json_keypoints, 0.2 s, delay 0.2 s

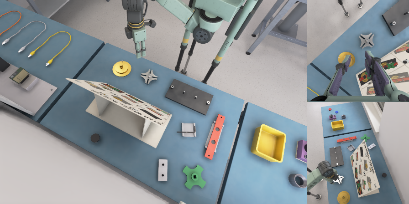R 595 -183 192, 0 1 -100, 50 87 0, 40. Base. Camera 992 175 776, -34 -22 -92, -58 81 2
{"arm": {"points": [595.1, -184.2, 311.8, 579.8, -209.3, 191.7, 609.6, -157.7, 191.9]}, "base": [0.0, 0.0, 0.000]}

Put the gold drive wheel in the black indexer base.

{"arm": {"points": [618.5, -237.8, 277.5, 599.5, -260.0, 157.3, 638.4, -214.8, 157.6]}, "base": [-0.1, 0.1, 0.000]}
